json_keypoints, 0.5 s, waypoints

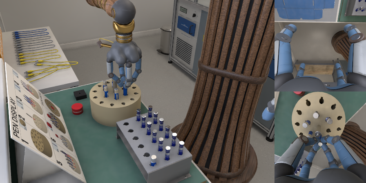R 525 -315 966, 0 0 -100, -74 67 0, 11, tips 0 -15 178, 16 0 178, 0 16 178, -15 1 178. L 701 293 1149, 0 0 -100, 20 -98 0, 195, tips 0 110 179, 110 0 179, 0 -110 179, -110 0 179. Camera 1229 142 1482, -72 -41 -56, -50 87 1
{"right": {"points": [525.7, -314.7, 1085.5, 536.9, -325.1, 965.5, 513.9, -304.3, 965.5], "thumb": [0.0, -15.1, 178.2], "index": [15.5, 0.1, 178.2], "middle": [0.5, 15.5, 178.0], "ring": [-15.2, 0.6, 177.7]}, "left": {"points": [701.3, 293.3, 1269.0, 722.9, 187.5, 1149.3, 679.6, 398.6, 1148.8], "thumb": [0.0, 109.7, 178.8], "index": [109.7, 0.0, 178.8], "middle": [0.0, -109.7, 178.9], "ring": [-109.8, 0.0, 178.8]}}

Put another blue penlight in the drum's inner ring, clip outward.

{"right": {"points": [525.3, -314.7, 1071.5, 532.8, -321.4, 951.5, 518.0, -308.0, 951.5], "thumb": [0.0, -8.1, 174.4], "index": [4.8, 0.1, 172.6], "middle": [0.0, 5.7, 172.5], "ring": [-6.2, 0.2, 172.6]}, "left": {"points": [700.6, 293.0, 1269.3, 721.4, 187.9, 1148.8, 679.9, 399.3, 1149.8]}}
